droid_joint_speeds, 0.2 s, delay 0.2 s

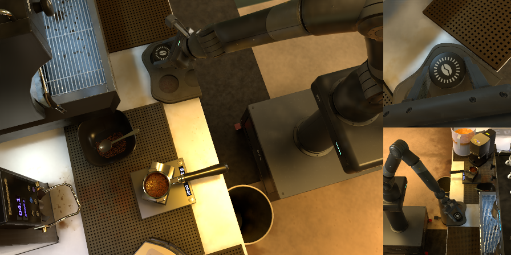R joints 5 23 -20 117 -50 1 -116, 622 -263 39, 55 -38 -74, -57 -82 -1, 64. Camera 701 253 1031, -10 -26 -96, -96 28 2

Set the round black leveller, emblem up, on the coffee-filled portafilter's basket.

[0.76, -0.28, 0.91, -0.10, 0.24, 0.43, -0.45, 0.51]
